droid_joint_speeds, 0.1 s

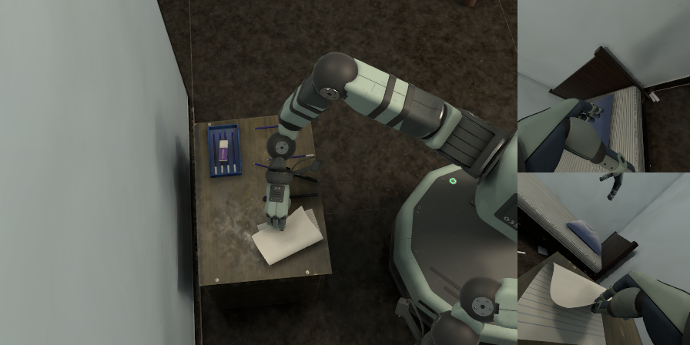R joints 144 55 -49 102 -60 -18 -78, 383 -440 429, 25 22 -94, 82 47 33, 0, tips 12 35 106, 14 45 106, 5 37 58, -8 35 51. L joints 137 -6 59 80 60 -15 -2, 544 -48 634, 0 0 -100, -100 0 0, 81, tips 13 10 103, 18 -89 104, 3 -89 105, -11 -90 102. Torso joints 262. Camera 702 -156 1677, -29 -31 -91, -65 76 -5

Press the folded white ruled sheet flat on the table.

[0.00, 0.00, 0.00, 0.00, 0.00, 0.00, 0.00, 0.99, 0.000, 0.000, 0.000, 0.000, 0.000, 0.000, 0.000, 0.000, 0.000, 0.000, 0.000, 0.000, 0.00, 0.00, 0.00, 0.00, 0.00, 0.00, 0.00, 0.00, 0.000, 0.000, 0.000, 0.000, 0.000, 0.000, 0.000, 0.000, 0.000, 0.000, 0.000, 0.000, 0.000]
